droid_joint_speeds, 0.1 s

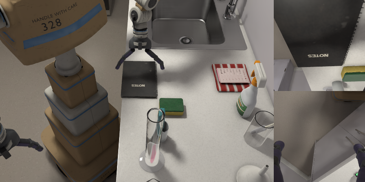R joints 129 1 135 77 54 48 103, 454 -427 1107, 0 0 -100, 0 100 0, 126, tips 0 -74 146, 0 74 147. L joints 97 38 -106 134 -63 -21 46, 332 163 968, 26 -27 -93, 71 70 0, 126, tips 0 97 130, 0 -96 134. Torso joints 568. Camera 913 -405 1805, -46 44 -77, 69 72 0

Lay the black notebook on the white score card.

[0.07, 0.01, 0.01, -0.03, 0.03, 0.08, 0.03, 0.00, 0.000, 0.000, 0.000, 0.000, 0.000, 0.000, -0.08, -0.05, -0.28, -0.14, 0.30, -0.19, -0.21, 0.00, 0.000, 0.000, 0.000, 0.000, -0.014, -0.013, -0.030]
